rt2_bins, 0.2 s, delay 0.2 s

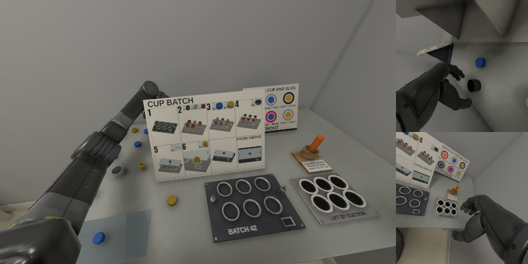R 300 -302 303, 0 0 -100, 100 0 0, 60, tips 15 10 124, 21 85 126, 4 85 125, -12 85 122, -27 83 111. L 694 294 57, 50 -3 -86, 5 100 0, 59, tips 15 -10 125, 24 -84 126, 6 -84 125, -10 -40 66, -22 -39 59. Base. Camera 156 26 461, 72 25 -65, 29 -96 -5

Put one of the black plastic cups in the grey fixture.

0 128 128 128 128 128 128 95 128 128 128 128 128 128 128 128 128 128 128 128 128 128 128 128 126 118 128 128 128 138 128 126 128 128 132 128 128 131 128 128 128 128 128 128 128 128 128 128
